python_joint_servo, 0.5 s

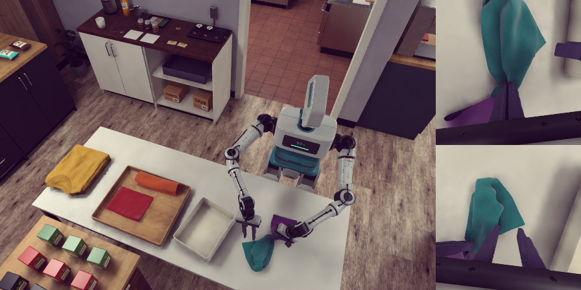R joints 83 24 -88 63 85 -69 41, 643 -125 78, 23 19 -95, 0 -98 -19, 40. L joints 69 14 -76 55 93 -67 33, 579 -5 23, 0 -50 -87, 0 -87 50, 2. Torso joints 358. Base. Camera 1346 -31 1721, -59 -24 -77, -37 93 -1
right.servo_j([1.449, 0.418, -1.542, 1.106, 1.480, -1.198, 0.707])
right.gripper.move(0.040)
left.servo_j([1.206, 0.247, -1.325, 0.961, 1.630, -1.177, 0.579])
left.gripper.move(0.002)
torso.move(0.358)
base.move(0.000, 0.000, 0.000)

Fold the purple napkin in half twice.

right.servo_j([1.475, 0.266, -1.623, 0.957, 1.359, -1.241, 0.737])
left.gripper.move(0.001)
